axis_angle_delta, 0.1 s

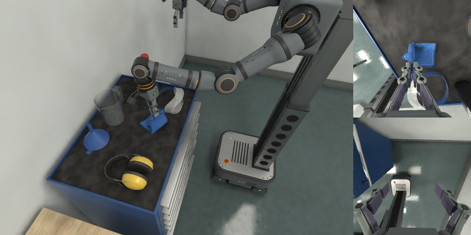R 640 -215 1141, 0 0 -100, 0 -100 0, 106. L 561 436 1059, -17 7 -98, 90 -40 -19, 3. Camera 284 1013 1789, 18 -61 -77, -96 -29 0

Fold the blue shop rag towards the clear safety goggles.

right position: 0.1 -0.1 -0.1; rotation: 0.39 0.90 0.19 0.1
left position: 2.8 -1.6 -2.5; rotation: 0.92 0.00 0.39 9.0; gripper: 0.0
